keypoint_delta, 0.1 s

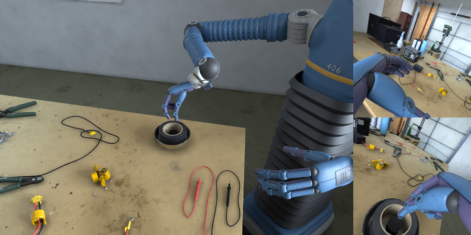R -14 630 838, -19 91 -36, -98 -19 4, 4, tips 17 28 144, 15 59 142, 6 34 80, -9 32 71. L 232 456 430, -70 40 60, 68 12 72, 116, tips 15 27 139, 23 -111 142, 6 -111 142, -11 -111 137. Camera 749, 0 60 80, 100 0 0

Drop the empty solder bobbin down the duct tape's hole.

R511455519515502500485496501t498485499i500511501m500500502r500500500 L500500500500500500500500500
